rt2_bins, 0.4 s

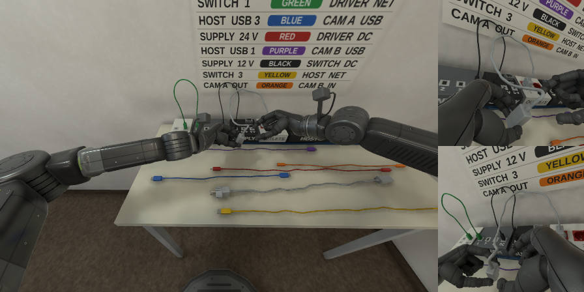R 543 -127 160, 1 81 -59, 100 -1 0, 26, tips 15 19 124, 15 75 125, 6 44 74, -10 40 66, -22 39 59. L 545 -64 113, 3 -86 -52, -100 -1 -4, 19, tips 15 -30 124, 24 -64 125, 6 -63 125, -10 -43 56, -22 -42 51. Base. Head 0 35. Camera 166 -1 464, 71 0 -70, 0 -100 0

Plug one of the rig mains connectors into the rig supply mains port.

0 128 136 123 129 128 129 187 128 128 128 128 128 128 128 128 128 128 128 128 128 128 128 128 128 128 128 128 128 245 128 128 128 128 128 128 128 128 128 128 128 128 128 128 128 128 128 128 128 128
